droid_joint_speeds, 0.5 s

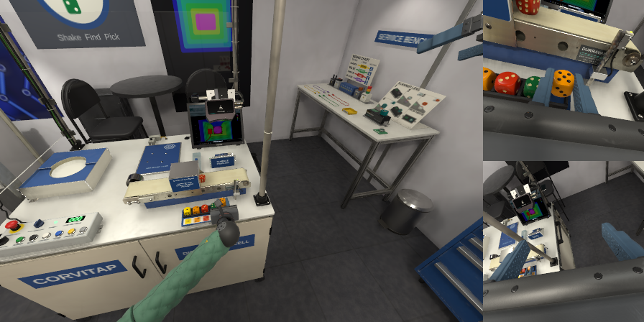R joints 4 74 51 134 -99 90 38, 507 -540 1544, 87 5 -49, -2 -99 -14, 110. L joints 17 17 -54 112 -39 -67 64, 709 -44 931, 96 0 -29, 0 -100 0, 29. Torso joints 831. Base. Camera 143 -23 1603, 77 -15 -61, -19 -98 0

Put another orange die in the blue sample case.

[0.00, 0.00, 0.00, 0.00, 0.00, 0.00, 0.00, 0.00, 0.00, -0.01, 0.00, -0.01, -0.01, 0.00, 0.01, 0.83, 0.000, 0.000, 0.000, 0.000]
